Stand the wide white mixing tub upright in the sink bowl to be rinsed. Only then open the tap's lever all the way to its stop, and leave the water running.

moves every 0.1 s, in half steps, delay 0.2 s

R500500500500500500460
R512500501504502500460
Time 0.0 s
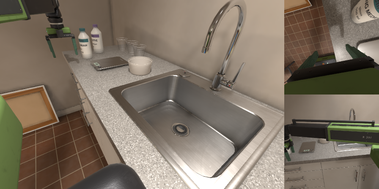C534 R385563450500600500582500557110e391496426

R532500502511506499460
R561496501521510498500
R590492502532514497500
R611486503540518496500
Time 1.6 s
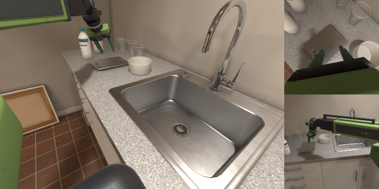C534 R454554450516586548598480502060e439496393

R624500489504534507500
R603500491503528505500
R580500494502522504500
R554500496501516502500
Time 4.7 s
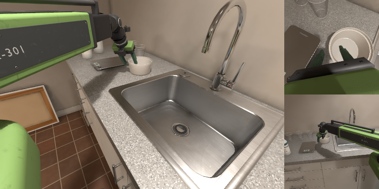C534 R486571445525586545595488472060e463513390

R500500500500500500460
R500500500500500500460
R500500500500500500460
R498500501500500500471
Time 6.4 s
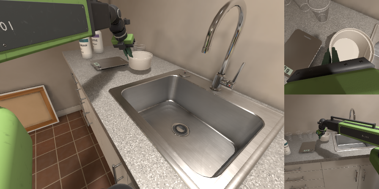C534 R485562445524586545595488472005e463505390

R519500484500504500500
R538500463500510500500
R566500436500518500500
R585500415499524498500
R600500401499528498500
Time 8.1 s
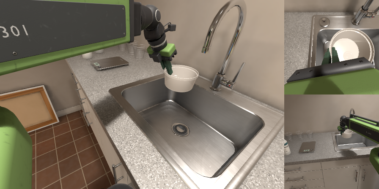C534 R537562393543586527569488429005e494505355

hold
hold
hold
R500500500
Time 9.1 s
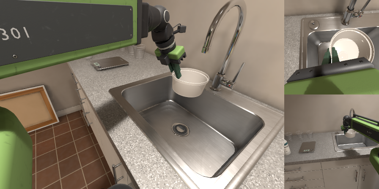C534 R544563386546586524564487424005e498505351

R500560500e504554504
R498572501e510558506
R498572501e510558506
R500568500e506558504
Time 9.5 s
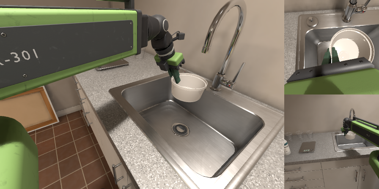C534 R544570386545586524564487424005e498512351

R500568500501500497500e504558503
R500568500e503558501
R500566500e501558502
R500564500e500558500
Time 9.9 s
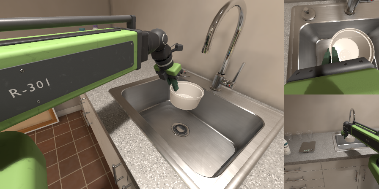C534 R544580386544587523564487424005e499522351

R500566500e501558502
R500566500e501558502
R500566500e501558502
R500566500e501558502
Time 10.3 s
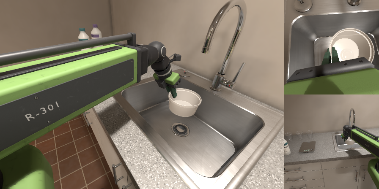C534 R544590386544587523564487424005e499532351

R498566501e500558500
R498566501e501558502
R498566501e501558502
R500562500e500558500
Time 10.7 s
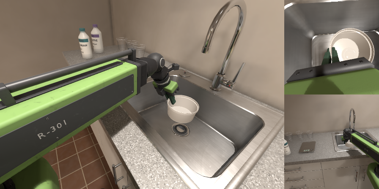C534 R544600386544587523564487424005e499542351

R500556500e496558497
R500544500e494548496
R500528500e496532497
hold
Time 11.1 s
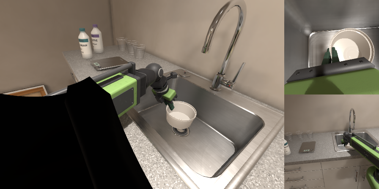C534 R544610386544587523564487424005e499552351

hold
hold
hold
R500500500500500500500
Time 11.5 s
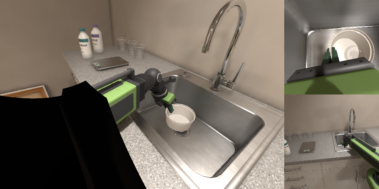C534 R543614386545586523564487424005e498556351

hold
hold
hold
R500500500500500500538
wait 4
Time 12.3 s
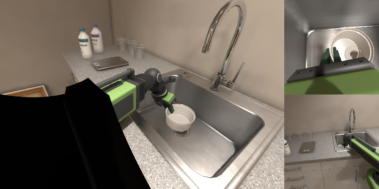C534 R543614386545586523564486424021e498556351

hold
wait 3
R500494500e503492501
R500484500e503484501
R500470500e503470501
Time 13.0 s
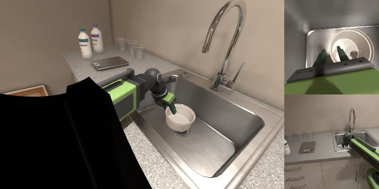C534 R543614386545586523564486424043e498556351

R500458500e500458500
R501446502e497450499
R501436502e494444496
R500428500e491442496
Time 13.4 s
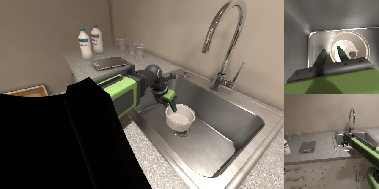C534 R544609386545586523564486424043e498552351

R500428500e493442495
R500432500e496442497
R500434500e499442498
R500432500e499442498
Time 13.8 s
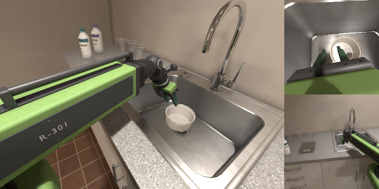C534 R544598386547585524564486424043e497542351

R500432500e499442498
R500434500e499442498
R500434500e500442500
R500434500e500442500
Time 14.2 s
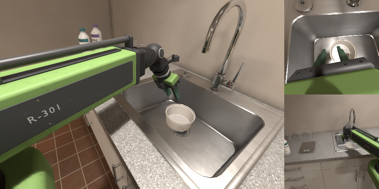C534 R544588386547585524564486424043e497532351

R500432500e499442498
R500434500e500442500
R498434501e499442498
R498434501e500442500
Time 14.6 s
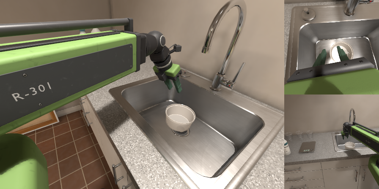C534 R544578386547585524564486424043e497522351

R500434500e499442498
R500432500e499442498
R500434500e500442500
R500438500e503442501
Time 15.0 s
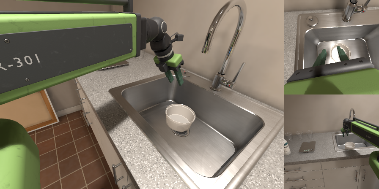C534 R543568386547585524564486424043e497512351

R500446500e506442504
R500456500e506452504
R500470500e505468502
hold
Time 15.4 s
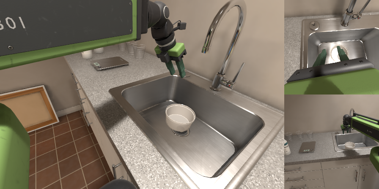C534 R544559386546586523564486424043e497503351

hold
hold
R494508487499498507519
R488516472499494516500
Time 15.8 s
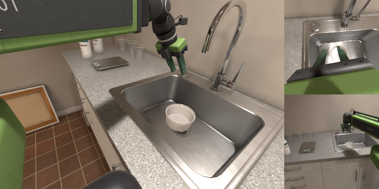C534 R544556386545586523564486424043e498498351

R481524449500490527500
R480526432502486535500
R484522423505480538500
R494516420509474536500
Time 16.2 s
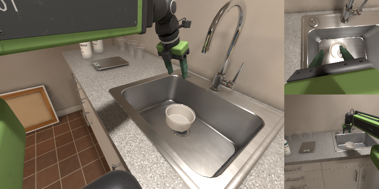C534 R542559381536590524568493427062e500498347

R511504428512468530500
R530494434517466521500
R554484446521464510500
R573480454521462498500
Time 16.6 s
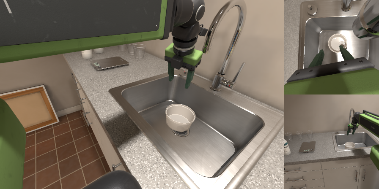C534 R541561368514593533578510438062e511499332

R590478466521462488500
R604478475519464479500
R615478483516464474500
R621480491513466471500
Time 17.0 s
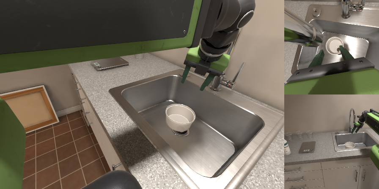C534 R553558361506589546589516458062e526498319

R624484498509466469500
R628486506505466469500
R628490514504464471500
R626492524503462474500
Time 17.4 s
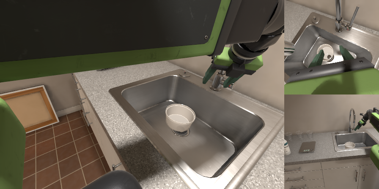C534 R573555360509584553597503478062e542498314

R616494536500458478500
R605498544499458480500
R584500552497456486500
R563500558499456489500
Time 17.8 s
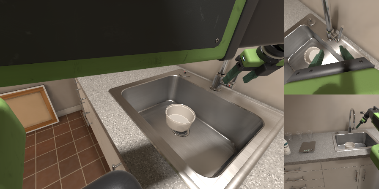C534 R594554364508582556599490501062e562498316

R536502558499458494500
R516500555499464494500
R498500546499470494500
R487500538501476493500
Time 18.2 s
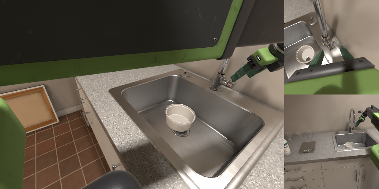C534 R604554373499583556595484525062e580498325

R481500529501482493500
R482500522501488493500
R488500513500492496500
R494500505
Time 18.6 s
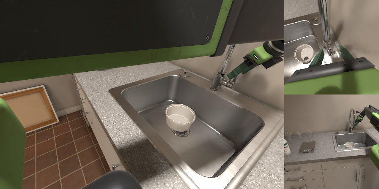C534 R602554379494583556590481538062e583498331

hold
hold
R492500497
R484500490
R474500484
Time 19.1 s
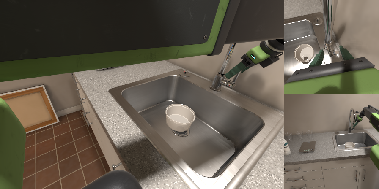C534 R601554380494583555589479541062e582498333

R466498477
R462500472
R459500471
R460498473
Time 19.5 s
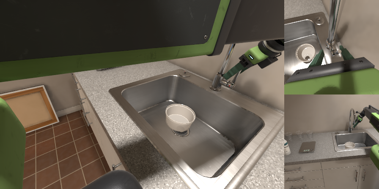C534 R597554378494583555589479540063e578498331

R462498474
R464498478
R470498479
R477500485
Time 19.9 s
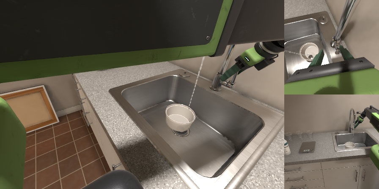C534 R591554374494583556589479540063e572498326

R482500487
R486500489
hold
hold
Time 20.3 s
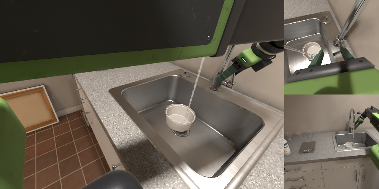C534 R588554372495583556589478540064e568498324

R490502489
hold
hold
hold
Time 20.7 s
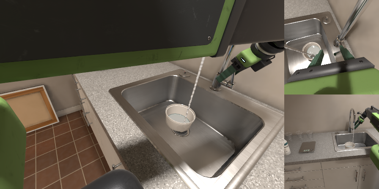C534 R587554372495582557589477540065e567498323

hold
hold
hold
hold
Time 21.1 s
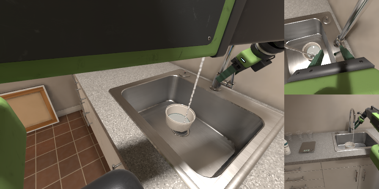C534 R587554372495582557588477540065e567498323

hold
hold
hold
hold
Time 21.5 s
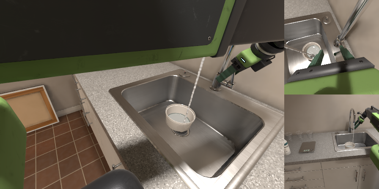C534 R587554372495582557588477541065e567498323

hold
hold
R504504494
R516504492
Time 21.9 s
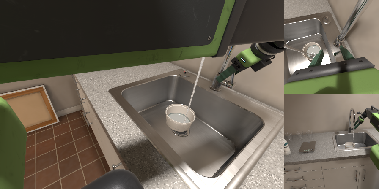C534 R587554372495582557588477541065e567498323

R531504473
R545504446
R542502419
R533500396
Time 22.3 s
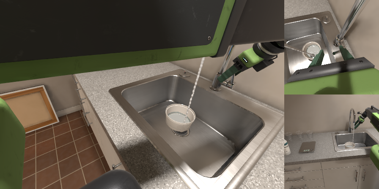C534 R589554370495583556589478541062e570498323

R515500387
R497500390
R484500410
R478500433
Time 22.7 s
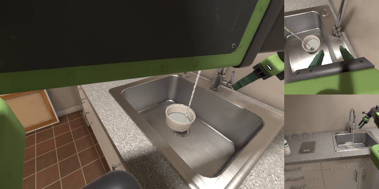C534 R595554355494583556589479541062e575498310

R483500462
hold
hold
R499500498
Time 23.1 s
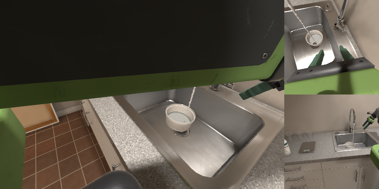C534 R592554342494583556589479540062e572498299

hold
R500500500
hold
hold
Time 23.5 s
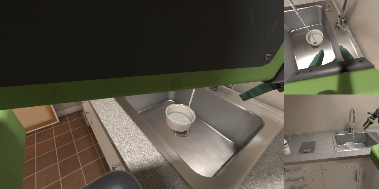C534 R592554341494583556589479540062e571498298

hold
hold
hold
hold
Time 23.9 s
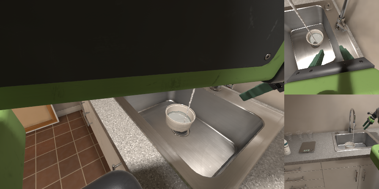C534 R592554341494583556589479541062e571498298

hold
hold
hold
hold
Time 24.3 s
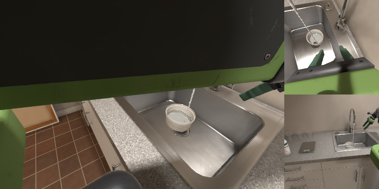C534 R592554342494583556589479541062e571498298

hold
hold
hold
hold
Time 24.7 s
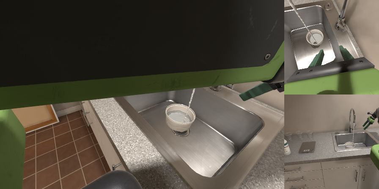C534 R592554342494583556589479541062e571498298

done
